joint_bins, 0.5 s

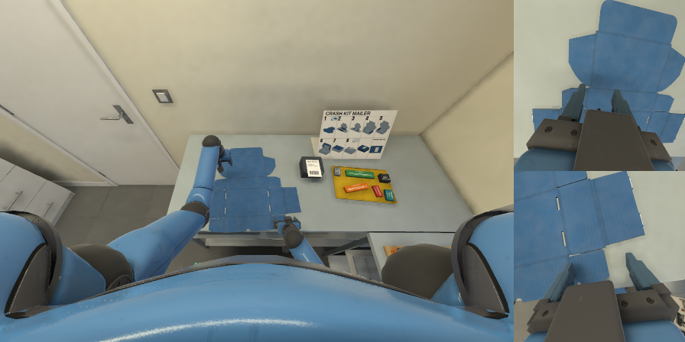R joints -27 -29 105 -20 -47 37, 349 -142 29, 57 0 -82, 0 -100 0, 94. L joints -2 26 70 5 -83 3, 638 172 126, 22 -10 -97, 0 -99 10, 50. Torso joints 845. Base. Head 0 58. Camera 99 0 907, 53 0 -85, 0 -100 0

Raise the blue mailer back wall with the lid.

94 167 112 119 96 151 255 135 134 111 126 145 125 196 128 128 128 128 128 128
